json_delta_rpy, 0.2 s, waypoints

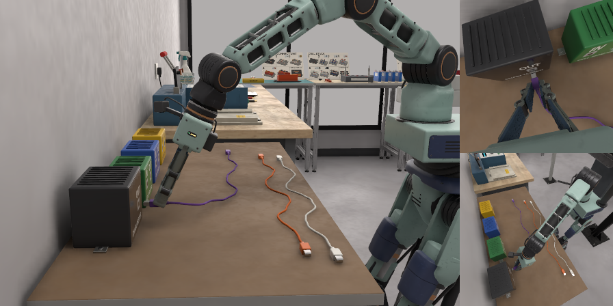R 710 309 928, 43 1 -90, 1 -100 0, 16. Base. Camera 607 1280 1244, -4 -97 -23, -100 4 0

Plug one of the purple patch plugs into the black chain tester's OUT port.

{"arm": {"position": {"x": 1.3, "y": 0.5, "z": -0.1}, "grip": 0.00}}
